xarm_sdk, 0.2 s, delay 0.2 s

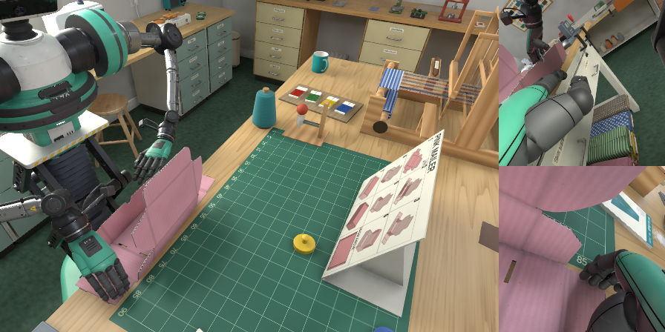R 452 -208 896, 0 0 -100, 99 -15 0, 77, tips 13 2 125, 21 94 125, 4 94 124, -12 95 121, -28 96 106. L 228 138 846, 14 -39 -91, -30 86 -42, 45, tips 53 -88 74, 27 -144 97, 4 -153 102, -18 -145 98, -40 -122 87. Base. Camera 949 -414 1615, -39 66 -64, 85 53 3
right.set_servo_cartesian([452.3, -208.4, 896.5, -179.9, 0.0, 81.3])
right.set_gripper_position(683)
right.move_thumb(13.3, 1.7, 124.9)
right.move_index(20.6, 94.0, 125.5)
right.move_middle(3.9, 93.5, 124.2)
right.move_ring(-12.0, 95.5, 121.3)
right.move_little(-27.7, 96.0, 106.4)
left.set_servo_cartesian([228.5, 138.0, 845.5, -155.4, 0.0, -160.4])
left.set_gripper_position(400)
left.move_thumb(52.8, -88.2, 74.2)
left.move_index(26.6, -143.5, 96.7)
left.move_middle(4.2, -153.2, 101.8)
left.move_ring(-17.7, -144.8, 97.6)
left.move_little(-39.6, -122.0, 86.6)
base.move(0.0, 0.0, 0.0)

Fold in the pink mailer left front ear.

right.set_servo_cartesian([449.0, -208.9, 883.2, -179.0, 0.1, 81.3])
right.set_gripper_position(692)
right.move_thumb(15.2, 0.6, 125.0)
right.move_index(20.7, 93.8, 125.6)
right.move_middle(4.2, 93.2, 125.4)
right.move_ring(-12.0, 95.3, 121.3)
right.move_little(-27.7, 95.8, 106.5)
left.set_servo_cartesian([239.2, 171.2, 843.4, -157.3, -0.1, -158.6])
left.set_gripper_position(403)
left.move_thumb(52.4, -88.1, 74.4)
left.move_index(26.8, -143.6, 96.9)
left.move_middle(4.6, -153.6, 102.3)
left.move_ring(-17.3, -145.3, 97.1)
left.move_little(-39.9, -122.8, 85.2)
